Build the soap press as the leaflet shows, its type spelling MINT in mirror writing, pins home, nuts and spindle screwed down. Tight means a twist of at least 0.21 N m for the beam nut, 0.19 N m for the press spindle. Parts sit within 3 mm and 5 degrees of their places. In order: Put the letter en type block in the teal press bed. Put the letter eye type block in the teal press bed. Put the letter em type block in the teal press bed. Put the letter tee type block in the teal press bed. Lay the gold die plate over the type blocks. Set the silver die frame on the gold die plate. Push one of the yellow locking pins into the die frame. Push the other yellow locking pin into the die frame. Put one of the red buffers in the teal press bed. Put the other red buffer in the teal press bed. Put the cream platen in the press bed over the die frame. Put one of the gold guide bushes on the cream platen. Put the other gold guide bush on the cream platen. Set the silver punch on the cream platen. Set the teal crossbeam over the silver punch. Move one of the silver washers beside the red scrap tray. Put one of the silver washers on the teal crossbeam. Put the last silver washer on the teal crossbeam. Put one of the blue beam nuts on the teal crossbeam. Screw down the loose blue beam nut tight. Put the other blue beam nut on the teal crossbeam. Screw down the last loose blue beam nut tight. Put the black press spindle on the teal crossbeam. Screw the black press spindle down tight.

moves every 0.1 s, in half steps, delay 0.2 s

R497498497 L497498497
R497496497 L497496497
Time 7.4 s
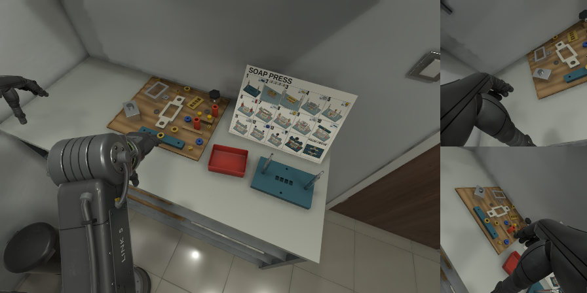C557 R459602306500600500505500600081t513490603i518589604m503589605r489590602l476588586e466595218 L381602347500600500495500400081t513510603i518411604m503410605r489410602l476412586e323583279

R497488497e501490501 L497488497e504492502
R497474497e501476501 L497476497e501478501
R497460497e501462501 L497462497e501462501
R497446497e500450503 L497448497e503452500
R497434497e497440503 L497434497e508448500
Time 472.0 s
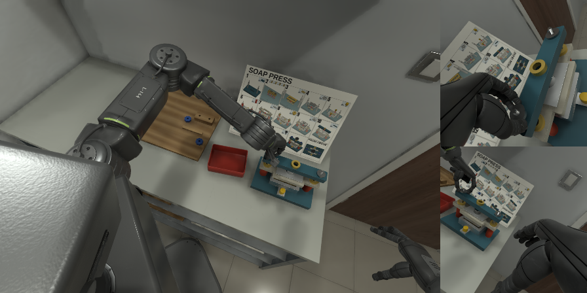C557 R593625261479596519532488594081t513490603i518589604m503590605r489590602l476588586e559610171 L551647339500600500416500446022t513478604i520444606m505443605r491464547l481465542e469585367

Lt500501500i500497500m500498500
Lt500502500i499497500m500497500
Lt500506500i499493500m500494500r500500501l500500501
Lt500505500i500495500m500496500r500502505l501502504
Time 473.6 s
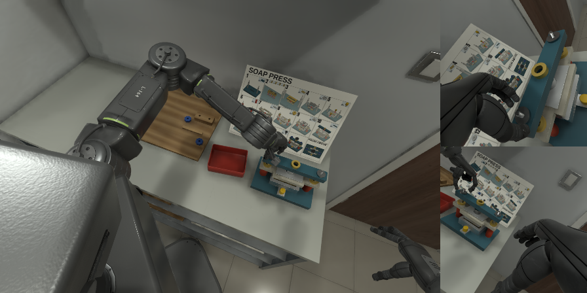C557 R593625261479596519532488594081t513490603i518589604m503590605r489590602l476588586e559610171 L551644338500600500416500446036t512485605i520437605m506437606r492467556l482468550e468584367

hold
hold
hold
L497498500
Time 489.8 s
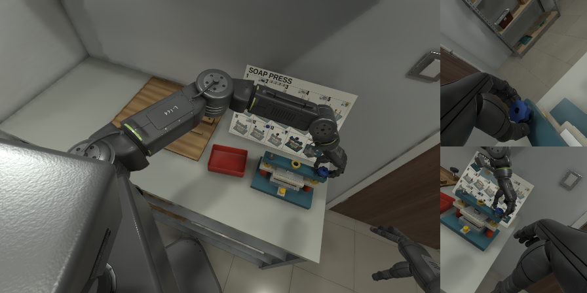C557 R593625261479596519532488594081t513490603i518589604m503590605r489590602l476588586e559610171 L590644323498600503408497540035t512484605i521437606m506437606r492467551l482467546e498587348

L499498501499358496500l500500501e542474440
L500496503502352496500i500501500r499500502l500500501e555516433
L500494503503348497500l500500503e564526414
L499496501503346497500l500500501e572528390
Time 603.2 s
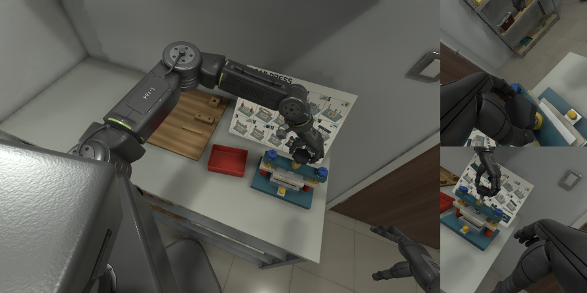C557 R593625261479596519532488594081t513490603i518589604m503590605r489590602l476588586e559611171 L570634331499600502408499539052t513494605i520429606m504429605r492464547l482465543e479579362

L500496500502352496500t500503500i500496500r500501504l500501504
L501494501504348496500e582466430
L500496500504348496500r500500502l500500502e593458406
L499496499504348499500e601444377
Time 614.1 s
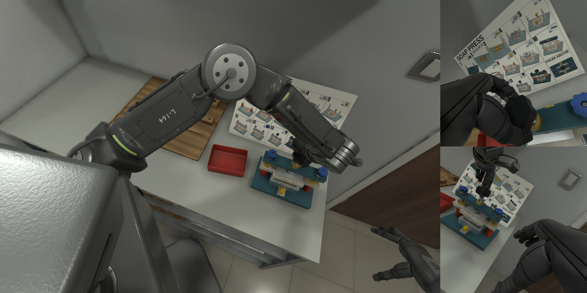C557 R594625261479596519532488594081t513490603i518589604m503590605r489590602l476588586e559610171 L570636331500600500490500400048t513492605i520432606m505431606r492467555l482467550e503556328

L497498500499652499500t499483498i500509499m500508498r500500497l501500498e406560625
L497498500500652497500l501499498
L497498500500652497500t499483497i500510499m500509498r500500498l501499498
L496496501499646496500r500500498l500500498
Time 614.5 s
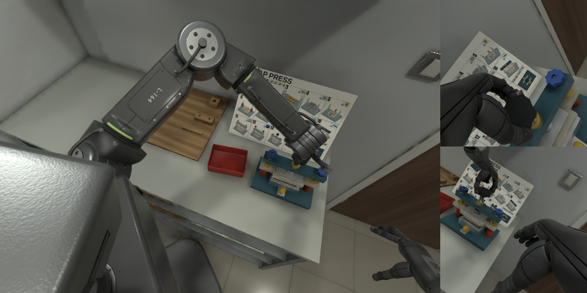C557 R593625261479596519532488594081t513490603i518589604m503590605r489590602l476588586e559611171 L570636330498600500424499435047t513491605i520431605m505431605r492467553l482467548e490561347

L499496501499640496500t500484498r500500498l500500498e461584551
L499496501497640494500
L499496501497640494500t501487499i499508500m500509499r500500498l500500499
L499496501496610496500t500494500i500503500m500503500r500500499
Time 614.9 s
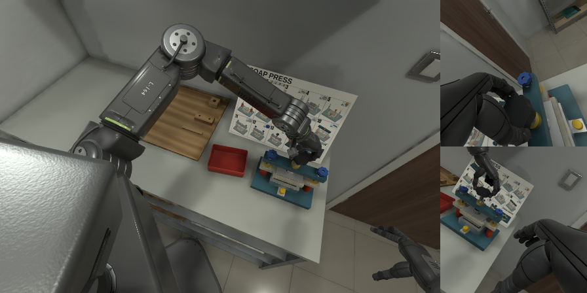C557 R593625261479596519532488594081t513490603i518589604m503590605r489590602l476588586e559610171 L570636330498600501400498508046t512490604i520432605m505431605r492467551l482467546e480570359

L497496500496562496500t499499500i500499500m500499500r500500501l500500501
L497496500497492497500t499500500i500498500m500498500
L497498500499432499500t499500500i500497500m500497500
L497498500500390500500t499501500i500497500m500497500
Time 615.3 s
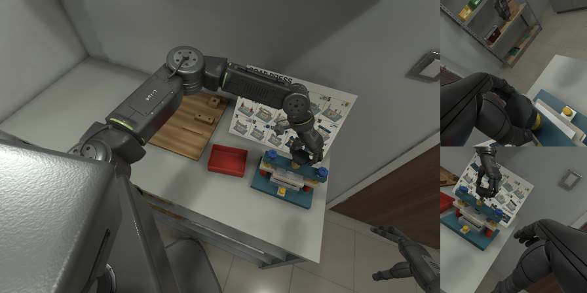C557 R593625261479596519532488594081t513490603i518589604m503590605r489590602l476588586e559610171 L570636330500600501423499564049t513492605i521431605m505431605r492467550l482466545e481583361

L497498497499372499500t499504500i500496500m500495500e498428486
L497496497500364497500t500508500i499492500m500492500r500500502l500500501
L500496497500358497500m500494500r500499503
L500496500502352496500l500500502
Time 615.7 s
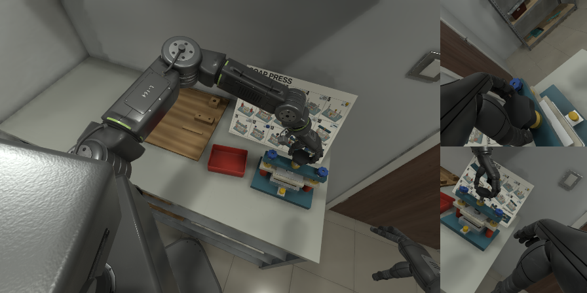C557 R593625261479596519532488594081t513490603i518589604m503590605r489590602l476588586e559610171 L570636331498600501403498525054t512494605i521427605m505427605r492467551l482466546e479576361

L501496501503350494500i500499500r499500503l500501503e577470435
L500496500504348496500e590460412
L500496500506348497500l500500501e600446382
L497496500506348500500l500500501e602450364
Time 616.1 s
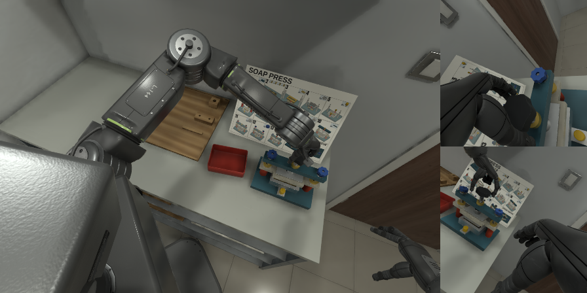C557 R593625261479596519532488594081t513490603i518589604m503590605r489590602l476588586e559611171 L570636330498600499413498451067t512500605i520421605m505421605r492466554l482467548e486569355

L496496501507348502500e598458345
L496492498504374502500t501496500i500505500m500506500e578470359
Lt501490500i500510500m500511500e551482399
L497490497501464499500t500489500i500511500m500512500
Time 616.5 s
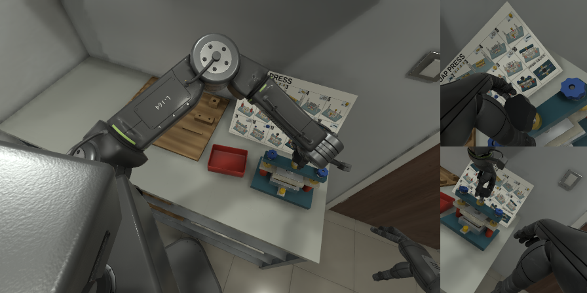C557 R593625261479596519532488594081t513490603i518589604m503590605r489590602l476588586e559610171 L570637331499600499476499403067t512501605i520421605m505421605r491466556l482467550e500562337

L496494498501488499500t500490500i500511500m500512500
Lt500490500i500501500m500499500
Lt500497500i499500500m500501499
Lt500491499i499503499m500505498r500500498l501500498
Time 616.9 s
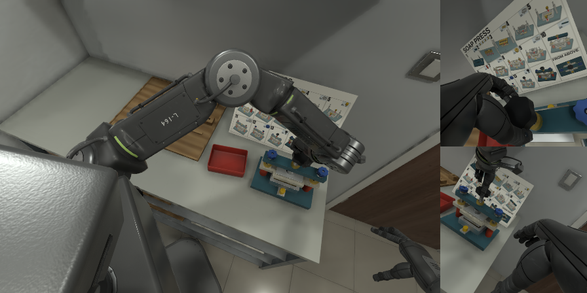C557 R594625261479596519532488594081t513490603i518589604m503590605r489590602l476588586e559611171 L570636331500600500510500400049t513492605i520431606m505431606r491467556l482467550e506558325

Lt501486498i499509499m500510498
Lt501486498r500500497
L496498501500524500500t501485498i499511499m500512498l501500498
L496500501500568500500t501484498r500500498e469486546
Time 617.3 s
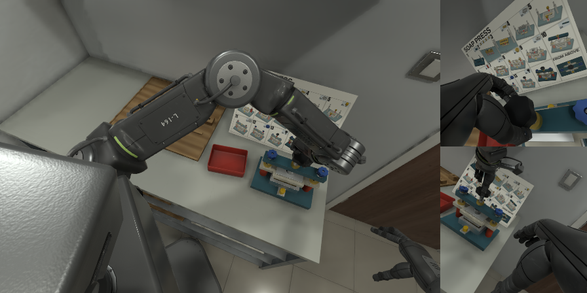C557 R593625261479596519532488594081t513490603i518589604m503590605r489590602l476588586e559611171 L570636330500600500510500400048t513490605i520430605m505430605r491467554l482467549e506558324

L496500501500610500500r500500498l500500498e443492588
L496500498500636500500i500509499m500510498r500500498l500500498e424512620
L496500498499646499500e412540637
L496500498499650499500r500500498l500499498
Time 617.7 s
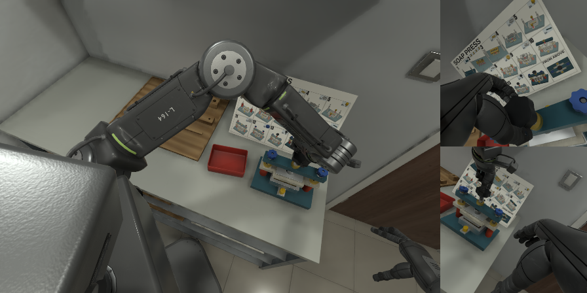C557 R593625261479596519532488594081t513490603i518589604m503590605r489590602l476588586e559610171 L570636331499600500483500401047t513491605i520431605m505431605r491467552l482467547e502557330

L496500498499652499500e408564618
L496500498499652499500
L496500498499648499500t500483497r500499498l500499499
L496500498499642496500
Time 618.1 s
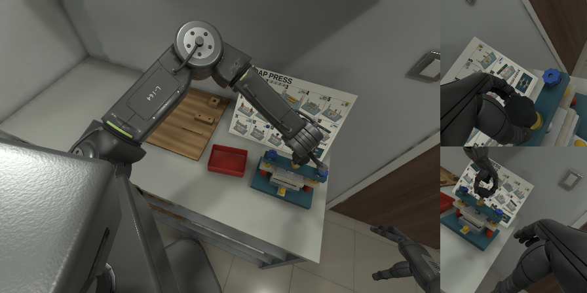C557 R593625261479596519532488594081t513490603i518589604m503590605r489590602l476588586e559610171 L570636331499600500418499442047t513490605i520431605m505431605r492467550l482466544e489562349

L497498500499638496500e472592543
L499498501497640494500
L499498501496632496500t501490499i499506500m500507499r500499500
L497498500494592497500t500497500i500501500m500501500r500499500
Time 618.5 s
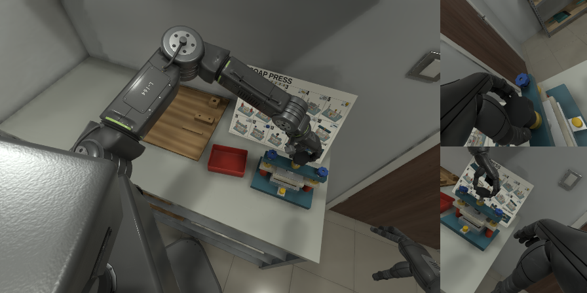C557 R593625261479596519532488594081t513490603i518589604m503590605r489590602l476588586e559610171 L570636330498600502401498516047t512490604i520431605m505430605r492466548l482465543e480572360

L497498500494536497500t499500500i500499500m500499500r500501500
L497498500499466499500t499501500i500498500m500498500r500501500
L497498500500412500500t499501500i500498500m500497500
L496498498500382500500t499502500i500497500m500497500
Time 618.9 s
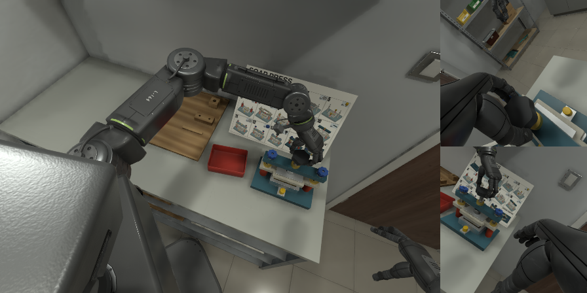C557 R593625261479596519532488594081t513490603i518589604m503590605r489590602l476588586e559610171 L570636330500600501424500565049t513492604i520430605m505430605r492465548l482465543e481584361

L496498496499372499500t500507500i500494500m500493500r500500501l500500501e502432484
L496498496499366496500t500508500i500492500m500493500r500499504l500501503
L497498497502360496500i500495500m500495500r500500504
L500496500502352496500l501502503e566470448
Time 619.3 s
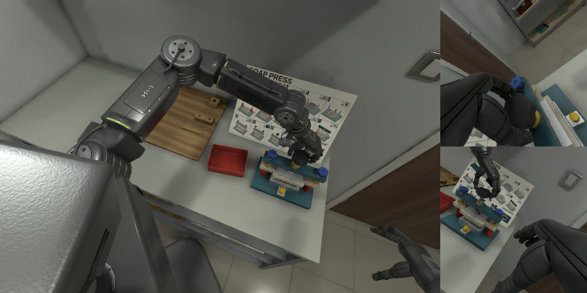C557 R593625261479596519532488594081t513490603i518589604m503590605r489590602l476588586e559610171 L570636331498600501402498519056t512495605i520426605m505426605r492466548l482465544e479575361

L501496501504348496500r500500502l501501503e585468427
L501496499504348496500r500500502l501501502e597452399
L500496497504348499500e602444375
L499494499506348500500r500500502l500500501e601448357
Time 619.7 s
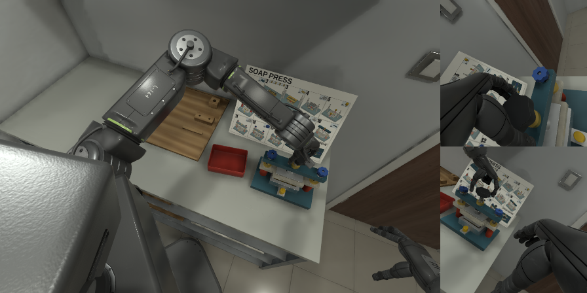C557 R593625261479596519532488594081t513490603i518589604m503590605r489590602l476588586e559610171 L570637330498600499416498446067t512501604i520421605m505421605r492466552l482467548e487570354

L497494500506350500500t500498500i500502500m500502500r500500502l500500502e596458342
L497492500506386500500t500493500i500508500m500507500e571472369
L499490499504438499500t500488500i500513500m500512500e540482415
L499492499503510500500t500488500i500512500m500512500
